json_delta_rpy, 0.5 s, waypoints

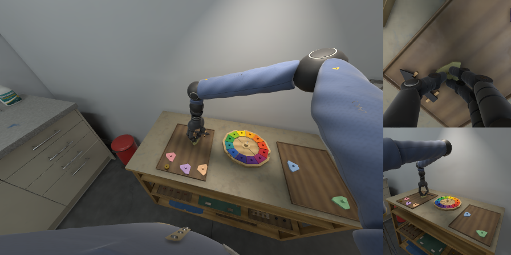R 680 203 41, 0 0 -100, -77 64 0, 0, tips 0 -12 176, 15 13 178, -15 8 177. Base. Camera 134 27 708, 66 25 -70, 35 -94 0

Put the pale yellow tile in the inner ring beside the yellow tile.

{"arm": {"position": {"x": 1.9, "y": -9.2, "z": 49.5}, "rotation": {"roll": 0.1, "pitch": -0.1, "yaw": 3.4}, "thumb": {"thumb_x": 0.0, "thumb_y": 2.2, "thumb_z": -0.7}, "index": {"index_x": 0.0, "index_y": -2.8, "index_z": -0.7}, "middle": {"middle_x": 0.0, "middle_y": -0.3, "middle_z": 0.1}}}
